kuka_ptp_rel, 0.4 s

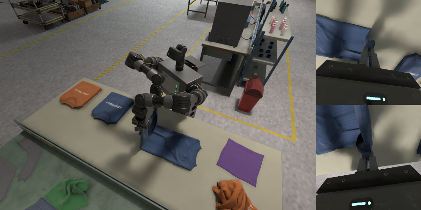R joints 123 -13 -93 106 -70 28 3, 343 92 1047, 0 0 -100, 49 -87 0, 8. L joints 125 21 -120 99 -69 30 13, 537 193 1047, 0 0 -100, 49 -87 0, 7. Torso joints 697. Base. Camera 858 807 2016, -42 -56 -72, -81 59 2

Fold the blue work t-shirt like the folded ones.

R: PTP_REL {A1 -0.25, A2 1.02, A3 0.02, A4 0.94, A5 -0.14, A6 -0.22, A7 0.81}
R: GRIP(7.6)
L: PTP_REL {A1 -0.29, A2 -1.40, A3 0.35, A4 -1.05, A5 0.13, A6 0.04, A7 -0.31}
L: GRIP(5.7)
SET_base({forward 0.0, left 0.0, turn_left 1.73})
